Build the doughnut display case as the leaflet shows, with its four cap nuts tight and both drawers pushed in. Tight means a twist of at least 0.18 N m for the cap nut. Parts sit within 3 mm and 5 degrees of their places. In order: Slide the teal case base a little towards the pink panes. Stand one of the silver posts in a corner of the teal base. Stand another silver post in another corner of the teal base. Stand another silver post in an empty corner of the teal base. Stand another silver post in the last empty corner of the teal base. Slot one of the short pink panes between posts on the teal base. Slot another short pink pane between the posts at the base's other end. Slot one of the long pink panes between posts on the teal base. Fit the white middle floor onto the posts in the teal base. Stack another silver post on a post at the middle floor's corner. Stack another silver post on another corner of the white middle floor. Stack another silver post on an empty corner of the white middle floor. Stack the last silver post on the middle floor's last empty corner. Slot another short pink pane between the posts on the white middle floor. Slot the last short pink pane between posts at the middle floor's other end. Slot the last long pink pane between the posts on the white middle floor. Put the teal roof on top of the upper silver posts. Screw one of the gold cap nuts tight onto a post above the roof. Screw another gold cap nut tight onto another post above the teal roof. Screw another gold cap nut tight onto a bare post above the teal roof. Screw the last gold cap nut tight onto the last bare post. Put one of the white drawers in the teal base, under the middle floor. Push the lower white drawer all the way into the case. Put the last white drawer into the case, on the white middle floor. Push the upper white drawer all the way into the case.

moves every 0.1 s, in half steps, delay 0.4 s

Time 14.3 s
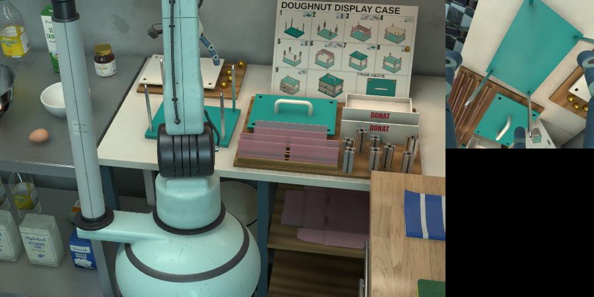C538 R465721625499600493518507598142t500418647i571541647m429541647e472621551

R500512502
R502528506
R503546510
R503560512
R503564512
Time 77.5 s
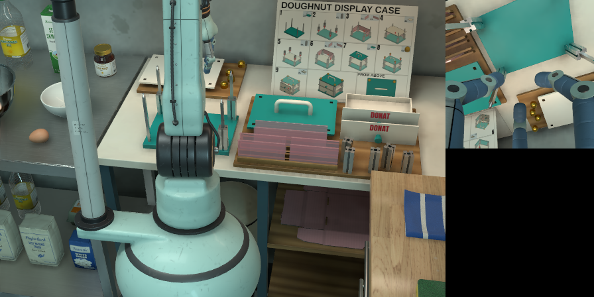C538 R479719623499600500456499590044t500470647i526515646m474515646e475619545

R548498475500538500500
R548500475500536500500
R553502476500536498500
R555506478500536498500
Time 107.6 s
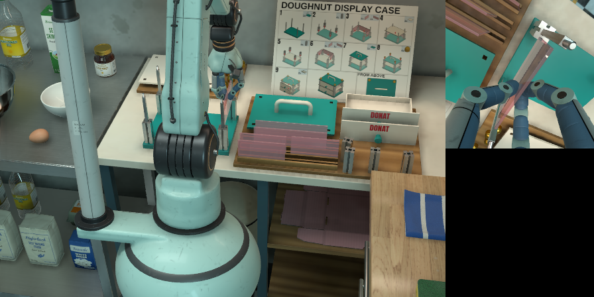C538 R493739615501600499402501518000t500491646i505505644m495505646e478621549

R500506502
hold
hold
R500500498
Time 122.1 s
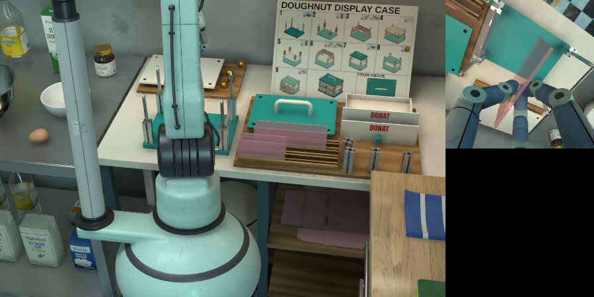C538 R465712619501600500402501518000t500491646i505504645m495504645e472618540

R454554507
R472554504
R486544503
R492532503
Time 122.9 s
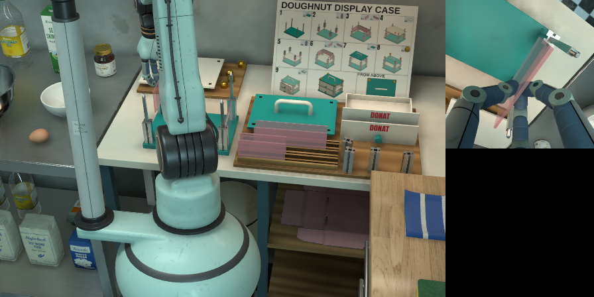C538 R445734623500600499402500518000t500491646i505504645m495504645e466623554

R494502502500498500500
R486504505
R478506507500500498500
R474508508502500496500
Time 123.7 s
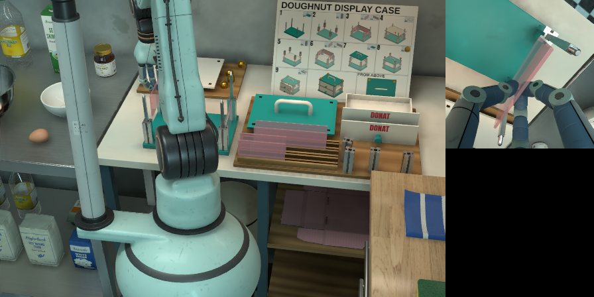C538 R441736624501600500402501518000t500491646i505504645m495504645e464624557

hold
hold
hold
R502498498
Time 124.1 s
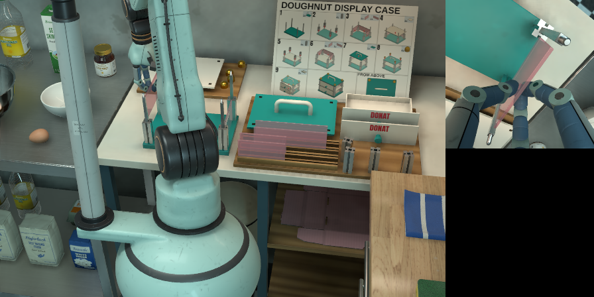C538 R439737625502600500402502517000t500491646i505504645m495504645e463625558

R502500498
R502504500
R500506500
R500506500
R500504500
R500504500
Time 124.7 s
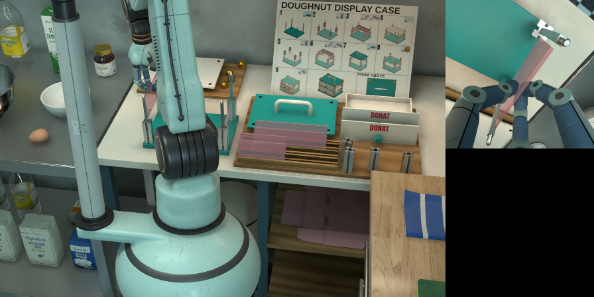C538 R439737624502600500402502517000t500491646i505504645m495504645e463625557

R500506500
R500506500
R500506500
R500506500
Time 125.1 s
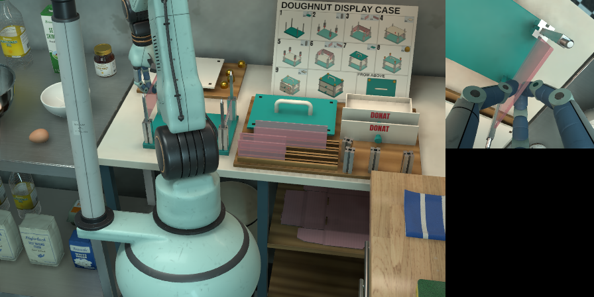C538 R439738624502600500402502517000t500491646i505504645m495504645e463625558

R500500500
R500498502
hold
hold
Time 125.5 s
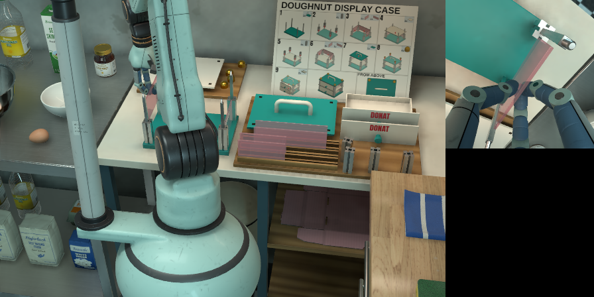C538 R439739624502600500402502517000t500491646i505504645m495504645e463625558

hold
hold
hold
R500502500
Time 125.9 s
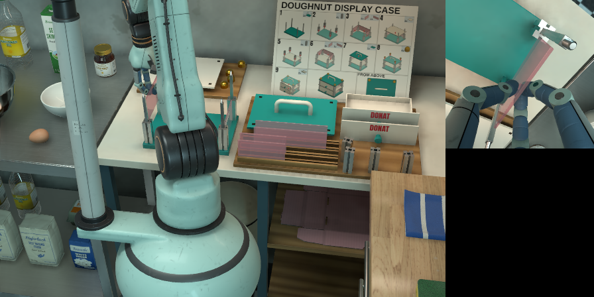C538 R439739624502600500402502517000t500491646i505504645m495504645e463625558

R500506500
R500508500
R500506500
R500506500
R500508500
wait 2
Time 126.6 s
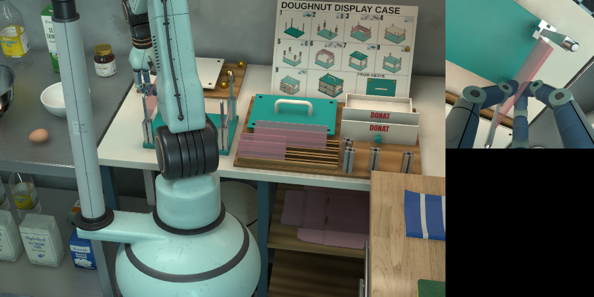C538 R439740624502600500402502517000t500491646i505504645m495504645e463626559

hold
R500506500
R500514500
R500522500
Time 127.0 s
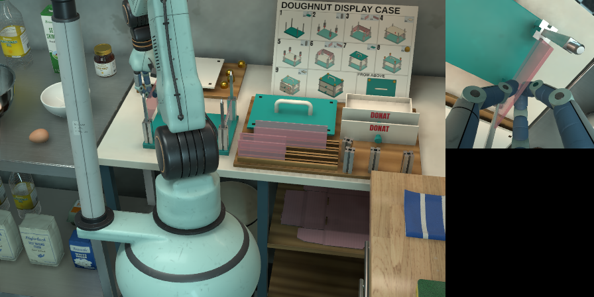C538 R439742624502600500402502517000t500491646i505504645m495504645e462626560

R500528500
R500532500
R500532500
R500528500
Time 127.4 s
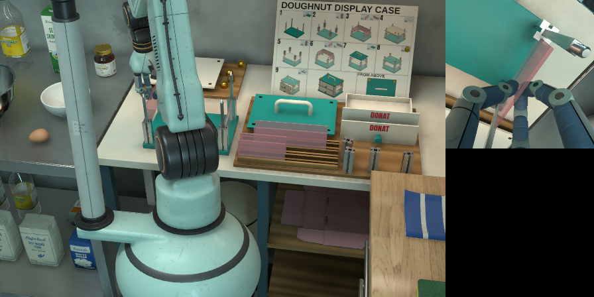C538 R439744624502600500402502517000t500491646i505504645m495504645e462627561

R500526500
R500518500
R500512500
R500506500
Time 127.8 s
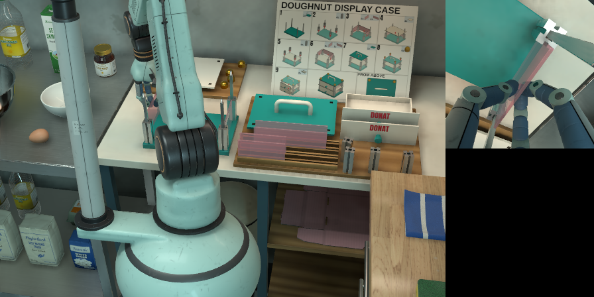C538 R439751624502600500402502517000t500491646i505504645m495504645e461629565

hold
hold
hold
R500502500
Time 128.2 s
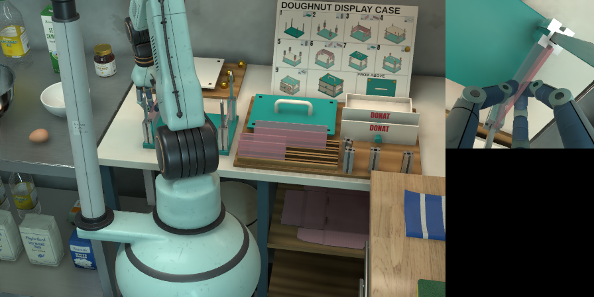C538 R439754624502600500402502517000t500491646i505504645m495504645e460630566

R500504500
R500506500
R500506500
R500504500
R500504500
R500506500
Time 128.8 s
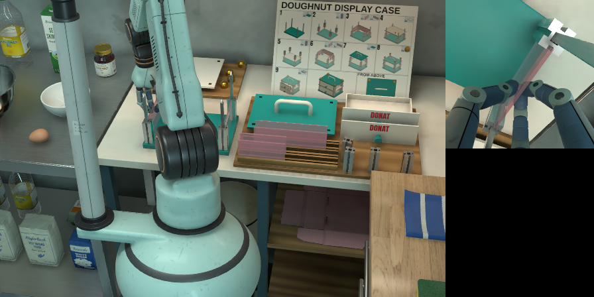C538 R439755624502600500402502517000t500491646i505504645m495504645e460631567

R500506500
R500500500
hold
hold
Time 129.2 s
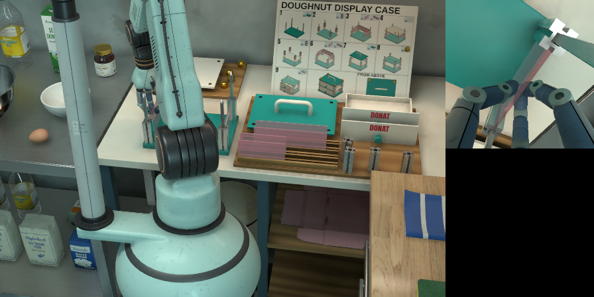C538 R439756624502600500402502517000t500491646i505504645m495504645e460631567

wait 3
Rt500520487i477485480m524485480
Rt500508496i490494494m510494494
Rt500499500i501500500m499500500
Rt500497500i502501500m498501500
Rt500496500i504502500m496502500
Rt500490500i510505500m491505500
Rt500490500m491504501
Rt500495500i508503501
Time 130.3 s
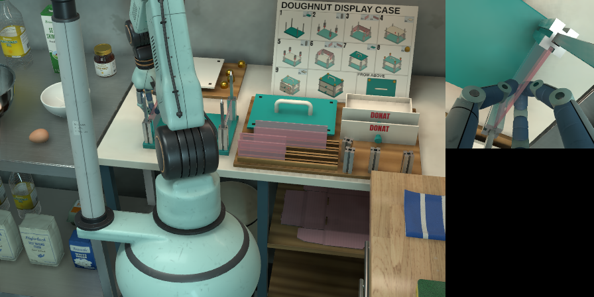C538 R439756624502600500402502517003t500488647i506505646m494505646e460631567

Rm496501500
Rt500502500m498501500
Rt500501500
hold
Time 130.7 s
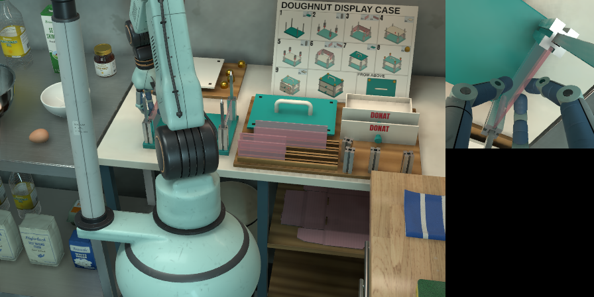C538 R439756624502600500402502517021t500478646i515509646m485509646e460631567

hold
R500482500
R500460500
R500438500
R500424498
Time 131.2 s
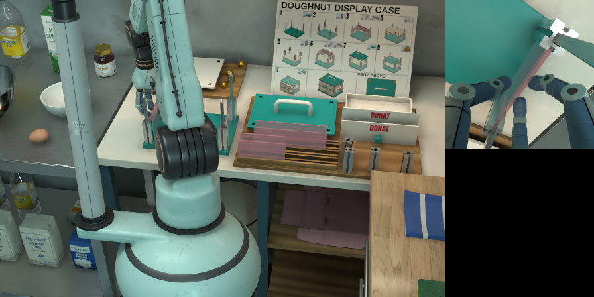C538 R439756624502600500402502517024t500479646i517510647m483510646e460631567

R508418497500502500500
R520424495500506500500
R539438489500514500500
R557448484498524500500
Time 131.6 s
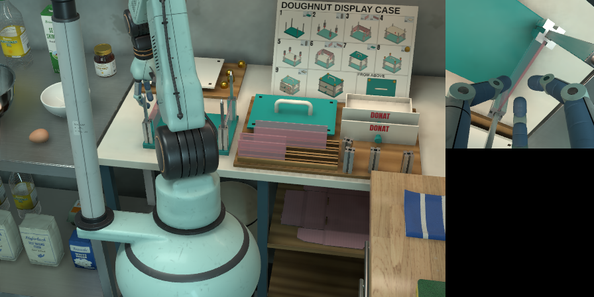C538 R439744624502600501402502517024t500479646i517510647m483510646e462627560

R567456480498530502500
R571462479498530502500
R571472479500532500500
R569482479500534500500
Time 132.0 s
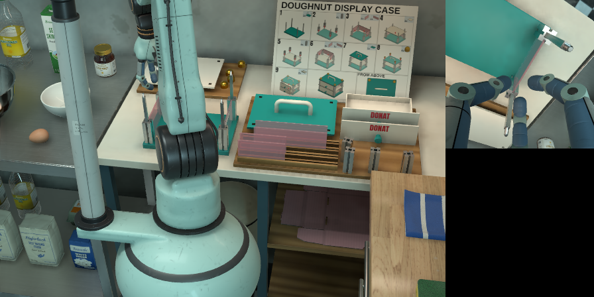C538 R447729622501600501404501528024t500479646i517510647m483510646e467621550

R565492480500534498500
R565496482498534498500
R565500484498534498500
R563500484500536500500
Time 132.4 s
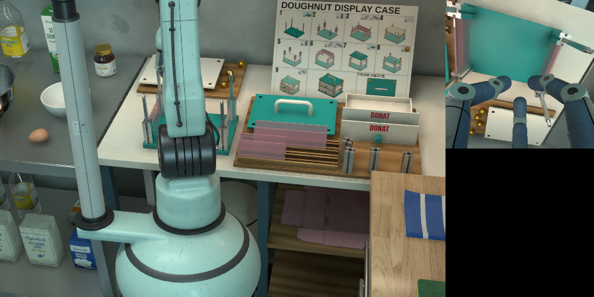C538 R462723617500600500413499550024t500479646i517510647m483510646e472618542

R563500482500536500500
R563500482500534498500
R563498484500534498500
R561500482500536498500
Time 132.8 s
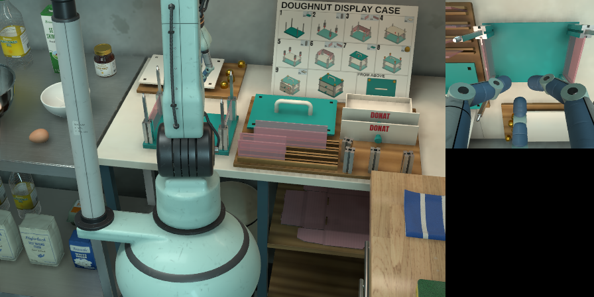C538 R476722614500600500429500571024t500479646i517510647m483510646e474617538

R563502482500536498500
R567504482500534498500
R569512479498532500500
R569522477498530500500
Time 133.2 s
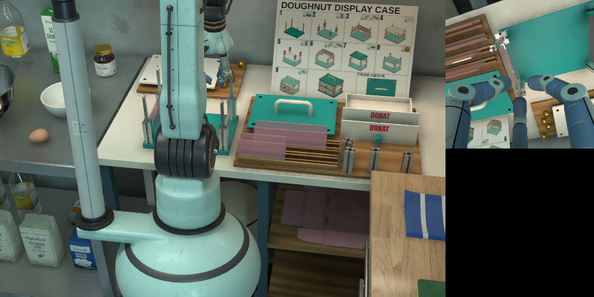C538 R490722610500600500450500587024t500479646i517510647m483510646e475617535

R573530475500530498500
R577534475500530498500
R576536473500528498500
R577536475500528498500
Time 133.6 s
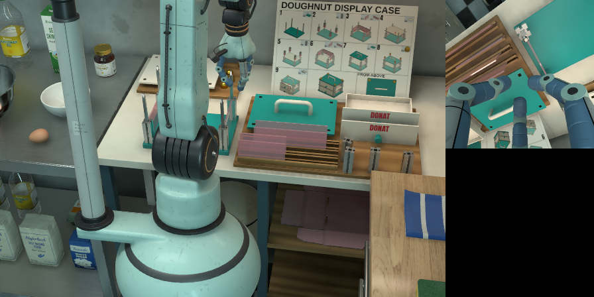C538 R504725605499600499473500596024t500479646i517510647m483510646e477617537

R575536475500528498500
R573536475500528498500
R572538473500528498500
R567542476500526498500
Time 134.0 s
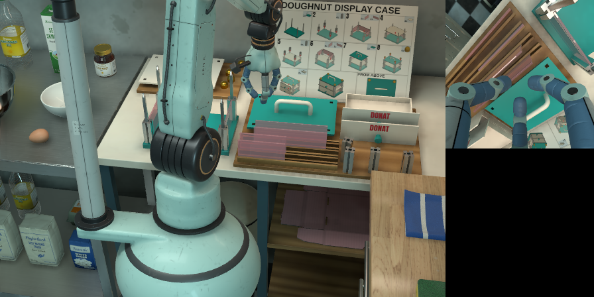C538 R521733600499600500495500600024t500479646i517510647m483510646e482619541

R543548485500518498500
R522552495
R506546498
R500534500
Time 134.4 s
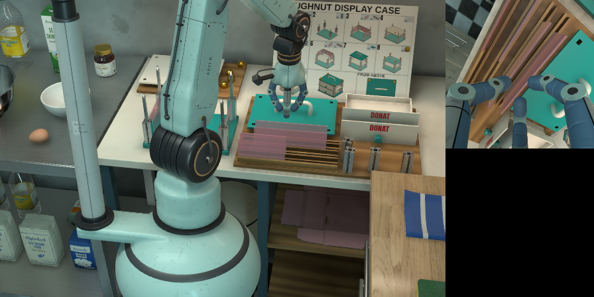C538 R536741594499600500515500599024t500479646i517510647m483510646e491622547

R498522500
R500516500
R500518500
R500520500
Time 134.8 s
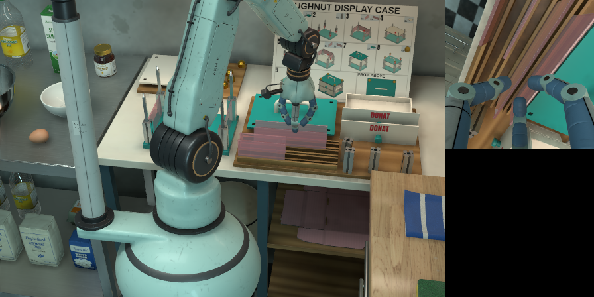C538 R539751593500600500519500598024t500479646i517510647m483510646e496625551

R500516500
R500512500
hold
hold
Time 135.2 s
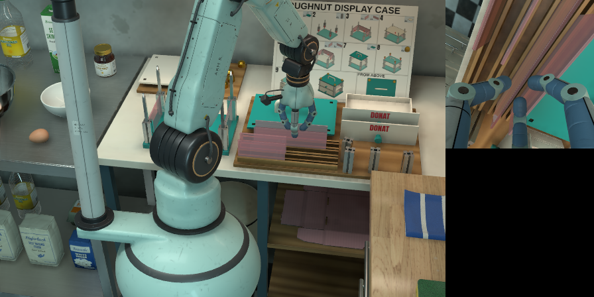C538 R539755593500600500518500598024t500479646i517510647m483510646e498627554

Rt500505500i495497500m504497500
hold
Rt500505500i495497500m504497500
Rt500505500i495497500m504497500
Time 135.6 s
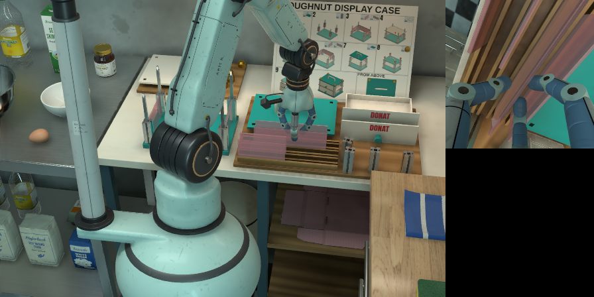C538 R539756593500600500518500598024t500479646i517510647m483510646e498627554

Rt500505500i495497500m504498500
Rt500505500i495497500m505498500
Rt500501500i494497499m505498500
Rt500499500i494496499m505497500
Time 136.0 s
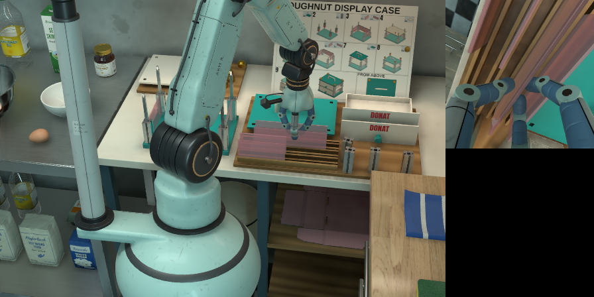C538 R539756593500600500518500598012t500486646i512507647m487507647e498627554

Rt500507497i492495495m506495496
Rt500517491i481489486m517489487
Rt500526484i472483474m527484475
Rt500526483i471482473m528483474
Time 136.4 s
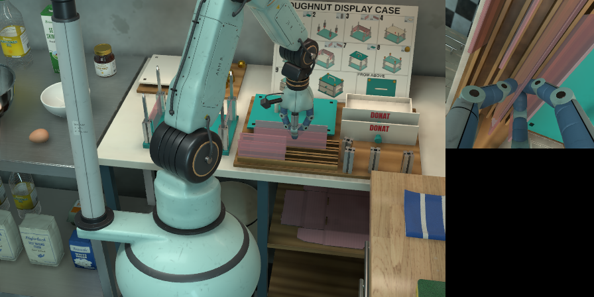C538 R539756593500600500518500598005t500487647i507505648m492505647e498627554

hold
hold
hold
hold
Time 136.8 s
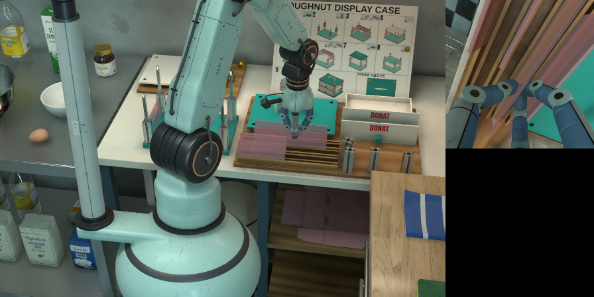C538 R539756593500600500518500598000t500490646i505504646m494504645e498627554

R500484500
R500464500
R500442498
R500428498
R498422500
R496422502
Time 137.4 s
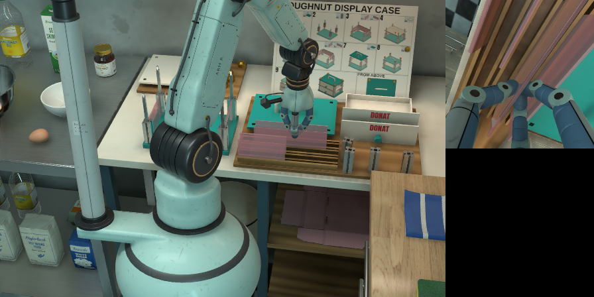C538 R539754593500600500518500598000t500490646i505504646m494504645e497626552

R492424507
R487426509
R481426513
R479428515
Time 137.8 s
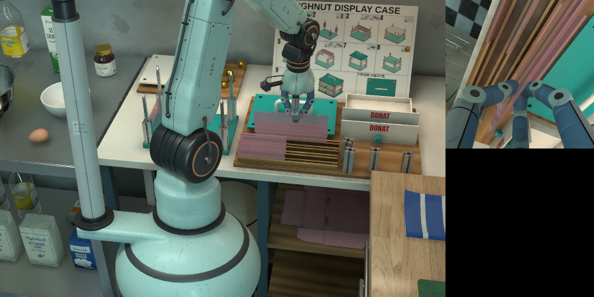C538 R539738593501600500518500598000t500490646i505504646m494504645e489621544

R475432516
R469436518
R461450523
R450464525
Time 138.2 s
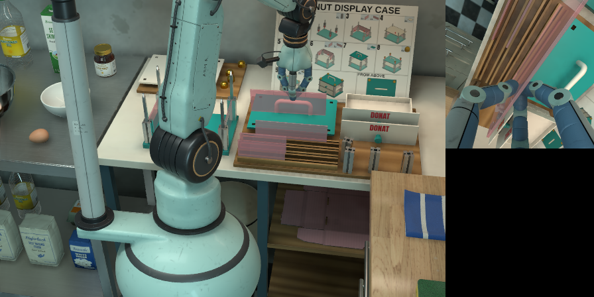C538 R535722595501600500519500598000t500490646i504504646m494504645e483618538

R440480528
R434492528
R428500531
R426500531500500502500
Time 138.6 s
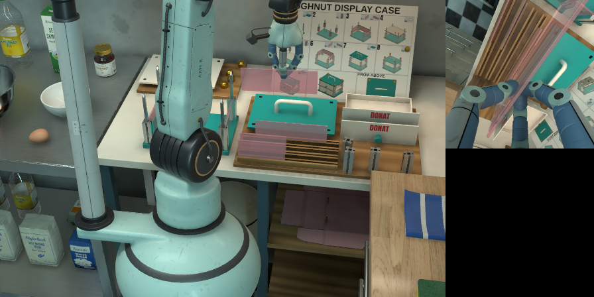C538 R528710600501600500519500598000t500490646i504504646m494504645e478617534

R426500529
R428500529
R430500529
R430500531
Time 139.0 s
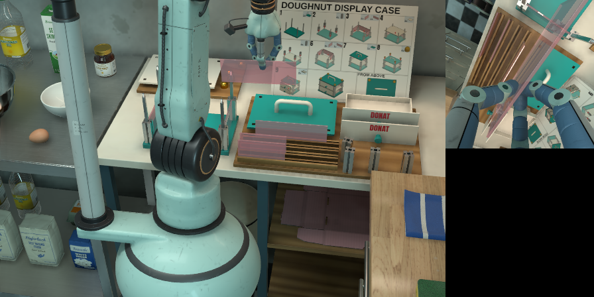C538 R513708606501600500518500598000t500490646i504504646m494504645e476616533

R428500531500498502500
R426500531
R428500531
R430502531
